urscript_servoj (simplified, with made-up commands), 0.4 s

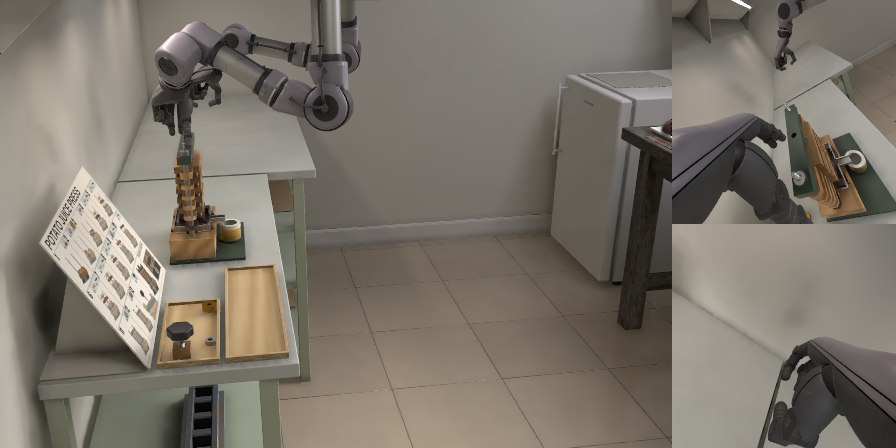R joints -4 16 108 19 -66 -4, 459 -331 242, 0 1 -100, 99 15 0, 16, tips 16 25 108, 23 68 110, 5 43 74, -11 40 66, -27 38 59. L joints -9 10 130 41 -95 -44, 358 202 304, 1 -2 -100, -48 87 -2, 96, tips 15 12 123, 26 -106 124, 5 -106 125, -11 -40 66, -27 -38 59. Torso joints 710. Base. Camera -171 1816 757, 11 -92 -37, -99 -11 -2
right: servoj([-0.0775, 0.2801, 1.8825, 0.3325, -1.1494, -0.0647])
right: rq_move(212)
right: set_thumb([0.016, 0.025, 0.108])
right: set_index([0.023, 0.068, 0.110])
right: set_middle([0.005, 0.043, 0.074])
right: set_ring([-0.011, 0.040, 0.066])
right: set_little([-0.027, 0.038, 0.059])
left: servoj([-0.1602, 0.1779, 2.2728, 0.7243, -1.6515, -0.7678])
left: rq_move(0)
left: set_thumb([0.015, 0.012, 0.123])
left: set_index([0.026, -0.106, 0.124])
left: set_middle([0.005, -0.106, 0.125])
left: set_ring([-0.011, -0.040, 0.066])
left: set_little([-0.027, -0.038, 0.059])
set_torso([0.710])
set_base([0.000, 0.000, 0.0000])

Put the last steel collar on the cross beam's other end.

right: set_middle([0.005, 0.044, 0.074])
left: servoj([-0.1386, 0.1971, 2.3267, 0.7474, -1.7007, -0.7098])
left: rq_move(43)
left: set_thumb([0.015, -0.002, 0.124])
left: set_index([0.025, -0.092, 0.126])
left: set_middle([0.005, -0.097, 0.125])
set_base([0.000, 0.000, 0.0001])
